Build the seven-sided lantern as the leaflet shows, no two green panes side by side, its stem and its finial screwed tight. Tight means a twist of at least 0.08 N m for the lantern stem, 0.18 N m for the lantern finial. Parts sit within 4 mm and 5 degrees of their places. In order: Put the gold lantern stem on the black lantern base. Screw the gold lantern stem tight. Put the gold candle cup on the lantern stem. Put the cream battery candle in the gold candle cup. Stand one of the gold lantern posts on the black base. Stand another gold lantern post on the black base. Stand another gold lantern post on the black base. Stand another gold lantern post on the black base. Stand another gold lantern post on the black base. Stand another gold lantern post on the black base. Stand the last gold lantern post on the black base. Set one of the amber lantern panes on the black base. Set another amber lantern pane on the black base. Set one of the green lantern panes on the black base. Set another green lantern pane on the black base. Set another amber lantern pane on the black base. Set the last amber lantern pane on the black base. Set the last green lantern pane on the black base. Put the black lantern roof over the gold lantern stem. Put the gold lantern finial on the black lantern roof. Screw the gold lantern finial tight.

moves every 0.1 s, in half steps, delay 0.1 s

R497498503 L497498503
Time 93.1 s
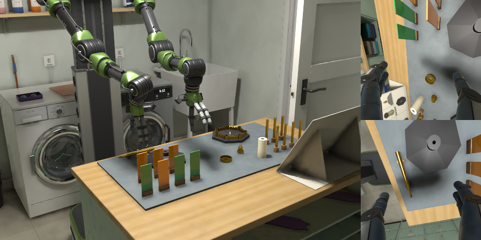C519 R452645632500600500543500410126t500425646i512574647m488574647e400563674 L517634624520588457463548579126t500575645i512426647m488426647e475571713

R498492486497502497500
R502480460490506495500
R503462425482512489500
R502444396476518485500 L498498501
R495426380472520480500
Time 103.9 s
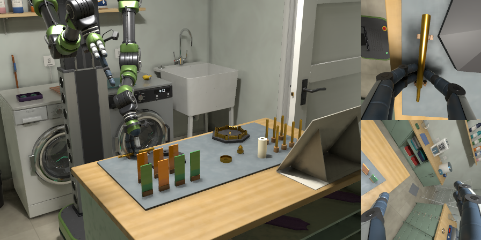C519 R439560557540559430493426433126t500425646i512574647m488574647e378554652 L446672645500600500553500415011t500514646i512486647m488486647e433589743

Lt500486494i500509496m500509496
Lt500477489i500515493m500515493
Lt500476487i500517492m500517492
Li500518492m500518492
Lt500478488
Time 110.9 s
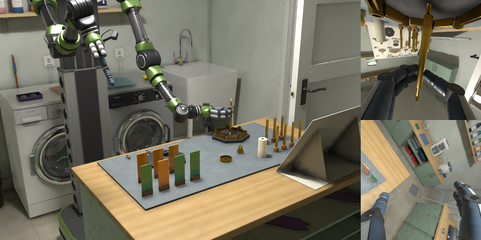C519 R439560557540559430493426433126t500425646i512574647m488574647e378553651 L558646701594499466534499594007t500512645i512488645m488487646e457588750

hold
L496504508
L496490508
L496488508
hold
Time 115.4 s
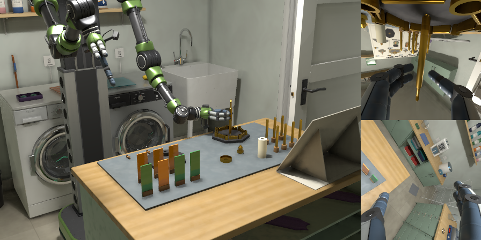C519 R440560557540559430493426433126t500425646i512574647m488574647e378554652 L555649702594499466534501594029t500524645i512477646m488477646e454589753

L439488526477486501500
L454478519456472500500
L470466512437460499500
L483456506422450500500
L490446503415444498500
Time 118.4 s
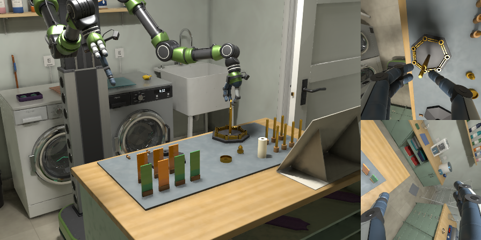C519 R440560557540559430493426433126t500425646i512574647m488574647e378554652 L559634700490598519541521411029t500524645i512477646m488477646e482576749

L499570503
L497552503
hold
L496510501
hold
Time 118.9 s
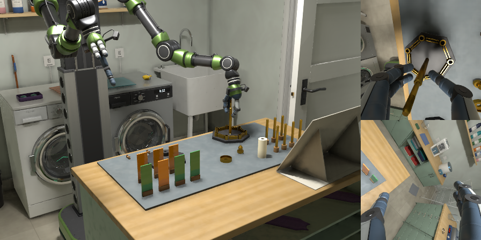C519 R440560557540559430493426433126t500425646i512574647m488574647e378554652 L560646701491598519541521411029t500524645i512477646m488477646e483575749

hold
L496498501
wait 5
Lt500495500i500504500m500504500
hold
Lt500495500i500504500m500504500
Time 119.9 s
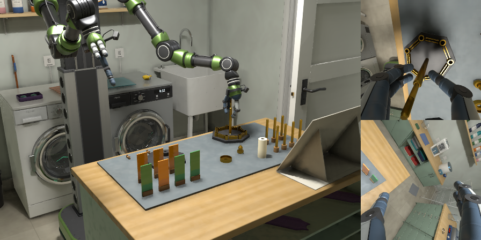C519 R440560557540559430493426433126t500425646i512574647m488574647e378554652 L559646700491598519541521411025t500521646i512479646m488479646e483575749

Lt500495500i500504500m500504500
Lt500495500i500504500m500504500
Lt500495500i500504500m500504500
Lt500499500i500504500m500505500
Lt500501499i500504500m500505500
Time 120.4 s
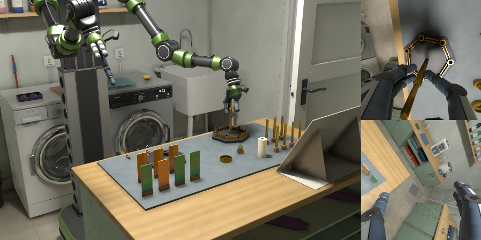C519 R440560557540559430493426433126t500425646i512574647m488574647e378554652 L560646700491598519541521411014t500515646i512485646m488485646e483575749

Li500504500m500505500
Li500504500m500505500
Li500504500m500505500
Lt500501500i500504500m500505500
L496498501i500504500m500505500
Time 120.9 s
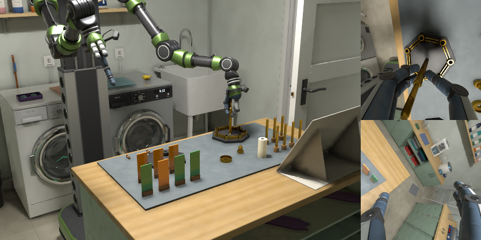C519 R440560557540559430493426433126t500425646i512574647m488574647e377554652 L559646701491598519541521411008t500517645i512491646m488492647e483575749

Li500504501m500501500
L496498501500512500500t500499500i500501500m500502499
L498498501500534500500t500495499i500502499m500504498
L496498501500566500500t500494498i500503497m500505497
L496496499500600500500t500494498i500504498m500506498
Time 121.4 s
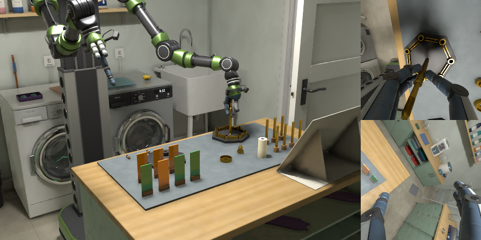C519 R440560557540559430493426433126t500425646i512574647m488574647e378554652 L559646701493598520532521408005t500516645i512494646m488494646e483575749

L494496500500626500500t500493497m500506497
L494496500498638501500t500493497i500504498
L494496502498644501500t500491497i500505498m500507497
L494496502498644501500t500490496i500506497m500508497
L492496502498644501500t500489496i500507497m500509496
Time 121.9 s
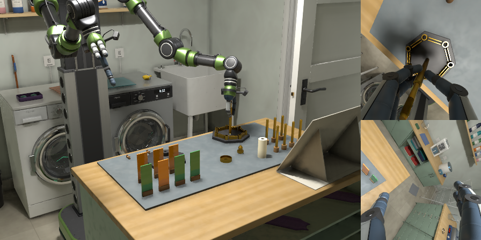C519 R440560557540559430493426433126t500425646i512574647m488574647e377554652 L559646701512598518448522417003t500515644i512495645m488495646e488570747

L494496502499644503500
L495496504501644502500i500508497m500509496
L495494504501644502500t500489496
L495494504500644500500
L495496504501644502500
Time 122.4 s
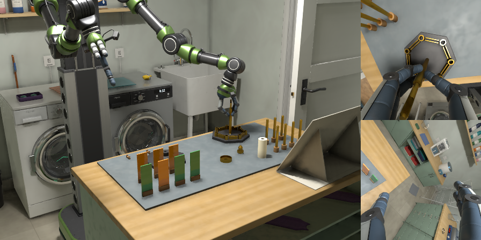C519 R440560557540559430493426433126t500425646i512574647m488574647e377554652 L559646701521598497403521510002t500515644i512495646m488496646e492565743

L495496504500644500500
L495496504502646499500
L497496503502646499500
L497494503502646499500
L499494503502644499500
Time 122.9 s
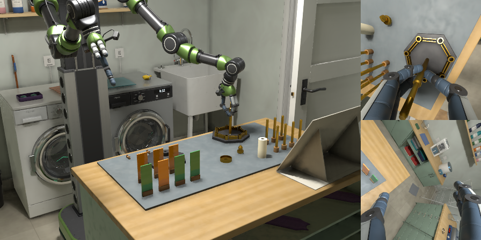C519 R440560557540559430493426433126t500425646i512574647m488574647e378554652 L559646701509598480458522588001t500514644i512495646m488496646e490565741

L499496503502644499500
L499496503502644499500
L498496501500644500500
L498496501499646498500
L498496501499646498500
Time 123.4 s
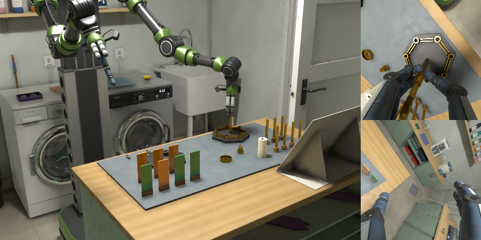C519 R440560557540559430493426433126t500425646i512574647m488574647e378554652 L559646701487598482553522582001t500514644i512496646m488496646e485570743

L498496501499646498500
L496496501499644498500
L498494501499620496500
L496494501499576496500
hold
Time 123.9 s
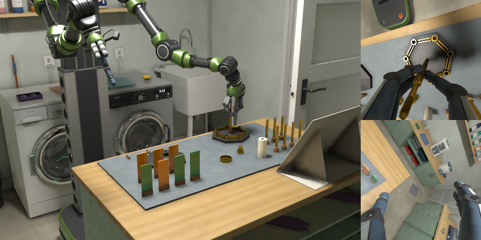C519 R440560557539559430493426433126t500425646i512574647m488574647e377554652 L559646701479598499597521509001t500514644i512496646m488496646e481575747

hold
hold
hold
L497496503498496501500t500489495m500509496
L497496503498494501500t500493497i500502498m500503498
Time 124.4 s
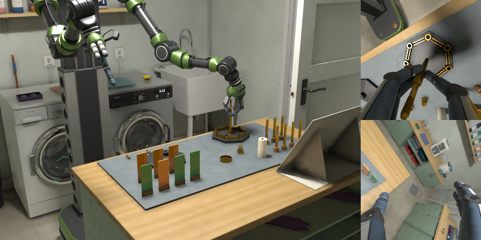C519 R440560557540559430493426433126t500425646i512574647m488574647e377554652 L559646701480598499598521504001t500514644i512496646m488496646e481576747

L497496503500492500500t500502500i500491500m500491500
L497496503500488500500t500508501i500486501m500486500
L494496502500474500500t500509501i500483501m500484500
L494496502500454500500t500507501m500486501
L494496502501420502500i500494501m500493501
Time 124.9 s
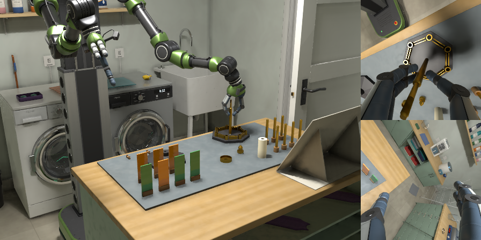C519 R440560558540559430493426433126t500425646i512574647m488574647e377554652 L559646701480598496596521518025t500522645i512479646m488480646e481575747

L496496501501390502500t500501500i500498500
L497498503500368500500
L499496503502360499500
L497498505502358499500
L497496505502356499500
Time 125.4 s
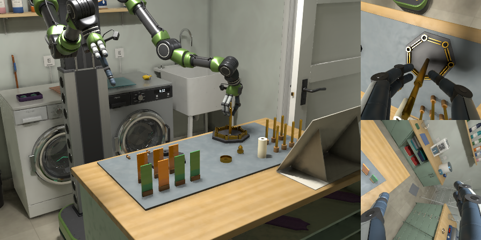C519 R440560557540559430493426433126t500425646i512574647m488574647e378554652 L559646700487598482556522580029t500523645i512478646m488478647e485571743

L496496506502356499500
L495496504503356501500
L495496504501356502500
L495496504501356502500
L495496504501356502500
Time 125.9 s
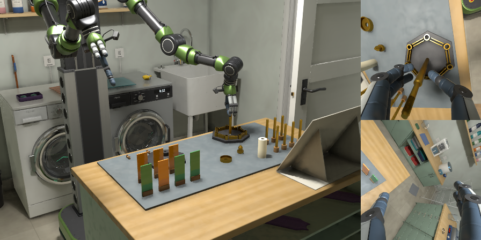C519 R440560557540559430493426433126t500425646i512574647m488574647e377554652 L559646700508598480462522590029t500523645i512478646m488478647e491565741

L492496502501356502500
L492496502501356502500
L494496500501356502500
L494496500501356502500
L494496500501356502500
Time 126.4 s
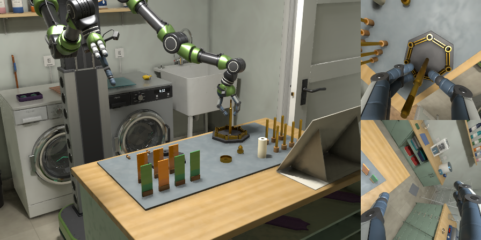C519 R440560557540559430493426433126t500425646i512574647m488574647e377554652 L559646700521598499402521505029t500523645i512478646m488478647e492565743

L494496500500356500500
L496496499498356501500
L497496499498356501500
L497496499498356501500
L498498501498356501500
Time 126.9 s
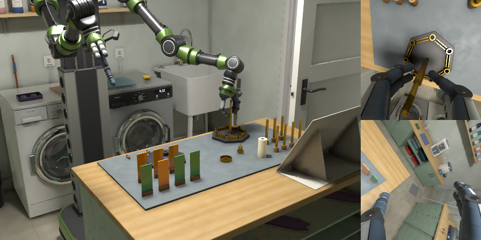C519 R440560557540559430493426433126t500425646i512574647m488574647e377554652 L559645700514598516436521426029t500523645i512478646m488478647e488570747

L498498501500356500500
L500498500499356498500
L499498498499364498500
L499498498497402499500
L497498499497446499500
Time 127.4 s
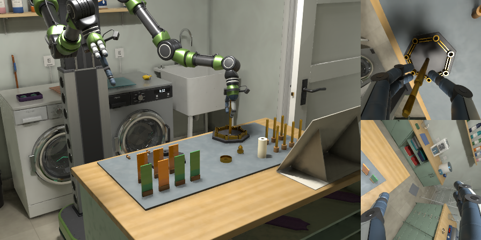C519 R440560557540559430493426433126t500425646i512574647m488574647e378554652 L559646701493598521527522406029t500523645i512478646m488478647e483575749

hold
hold
hold
hold
Lt500496500i500504500m500505500
hold
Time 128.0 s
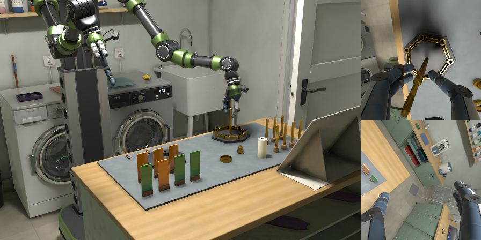C519 R440560557540559430493426433126t500425646i512574647m488574647e378554652 L559646700491598519541521411028t500523645i512478646m488478647e482575749

Lt500496500i500504500m500505500
Lt500496500i500505500m500505500
Lt500496500m500505500
Lt500496500i500505500m500505500
Lt500496500i500505500m500505500
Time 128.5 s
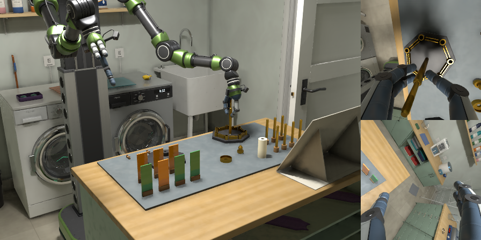C519 R440560557540559430493426433126t500425646i512574647m488574647e378554652 L559646700491598519541521411014t500517645i512484646m488486647e482575749

Lt500501500i500505500m500505500
Lt500501500i500505500m500505500
Li500505500m500506500
Li500505500m500505500
Li500505500
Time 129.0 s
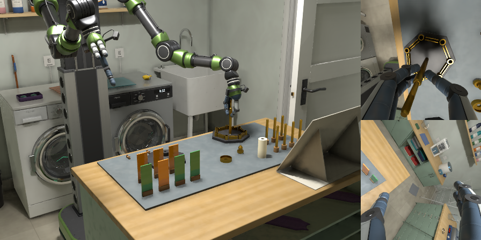C519 R440560557540559430493426433126t500425646i512574647m488574647e378554652 L559646700491598519541521411007t500516645i512491647m488493647e482575749

L498498501500512500500t500497499i500502499m500502499
L498498501500534500500t500491497i500505497m500506497
L496498501500568500500t500486494i500509495m500509495
L494498502500600500500t500489495i500508496m500508496
L495498504500626500500t500492497i500505497m500505497
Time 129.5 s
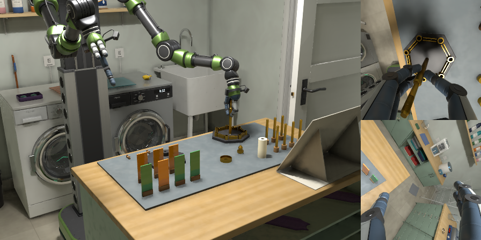C519 R440560557540559430493426433126t500425646i512574647m488574647e378554652 L559646700497598521513521403002t500514644i512493646m488496646e484574749

L493496504498638501500i500506497
L493496504498644501500t500491496i500507497m500506497
L493496504498644501500t500489496i500508497m500507497
L496496506499644503500t500489495i500509496
L496496506501644502500
